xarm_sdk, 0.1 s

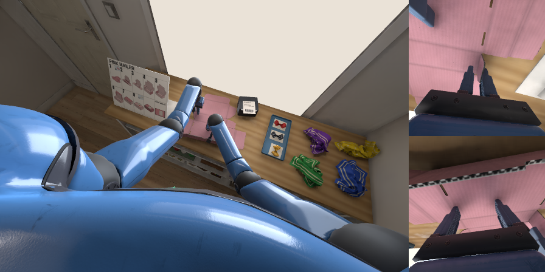R 560 59 19, 34 0 -94, -1 100 0, 80. L 650 208 50, 0 0 -100, 2 100 0, 19. Camera 87 14 825, 46 11 -88, 24 -97 0
right.set_servo_cartesian([560.3, 59.2, 18.7, 180.0, 19.8, -179.6])
right.set_gripper_position(723)
left.set_servo_cartesian([649.9, 207.9, 49.8, 179.7, 0.0, 178.8])
left.set_gripper_position(167)

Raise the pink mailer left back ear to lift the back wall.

right.set_servo_cartesian([561.8, 59.7, 13.5, 180.0, 19.6, -179.5])
right.set_gripper_position(724)
left.set_servo_cartesian([652.0, 208.7, 43.1, 180.0, -0.3, 178.8])
left.set_gripper_position(165)
